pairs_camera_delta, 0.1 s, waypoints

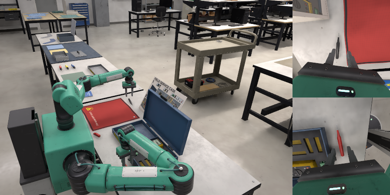R -103 363 1215, -2 89 46, -83 24 -50, 38. L -146 -22 1884, -2 89 46, -97 9 -22, 38. Base. Camera 942, 2 -89 -46

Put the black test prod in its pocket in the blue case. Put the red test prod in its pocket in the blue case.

R: position x=+0 y=+0 z=+0 grip=-3 | L: position x=+3 y=+9 z=+21 rotation rx=+0.3 ry=-2.3 rz=-1.6 grip=-3 | base forward=+0 left=+0 turn_left=+0.0
